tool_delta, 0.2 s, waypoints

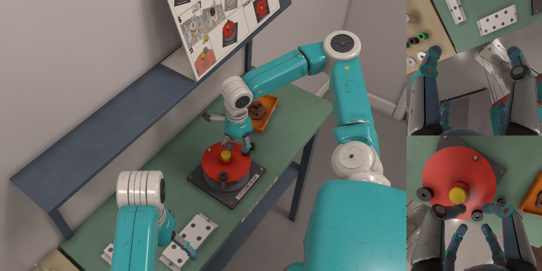R 53 959 770, 3 100 3, 83 -4 55, 40, tips 0 -27 123, 26 0 123, 0 26 123, -26 0 123. L -131 777 358, 0 100 0, 27 0 96, 126, tips 0 73 123, 73 0 123, 0 -73 123, -73 0 123. Camera 1100, -4 77 64, 100 5 0

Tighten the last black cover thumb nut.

R522542521497500459501t500500499i500500499m500500500r500500500 L500500500
